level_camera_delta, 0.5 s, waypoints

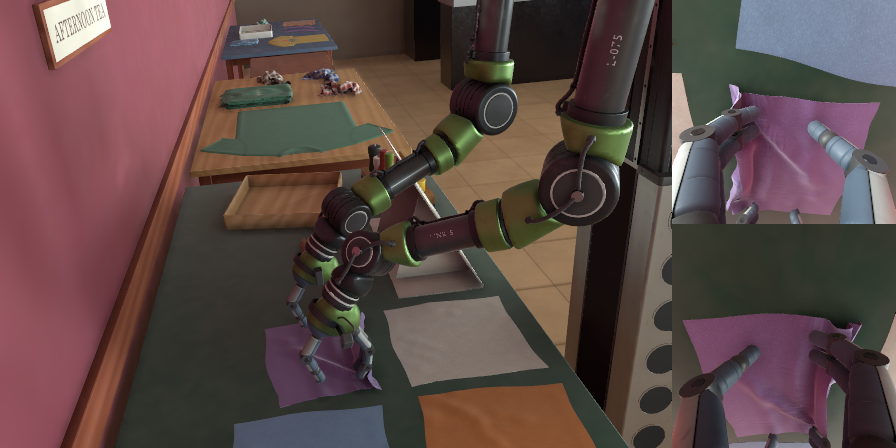R -80 712 1076, 2 100 1, 98 -2 20, 54, tips 0 -36 145, 12 35 147, -12 35 147. L -44 712 902, 2 100 0, -98 2 -20, 53, tips 0 35 145, 12 -35 147, -12 -35 147. Base. Camera 743, -3 42 90, 100 7 0

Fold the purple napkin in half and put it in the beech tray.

R509514500500500500501t500499500i500501500m500501500 L510515501500500500502t500501500i500499499m500499500 B500500500
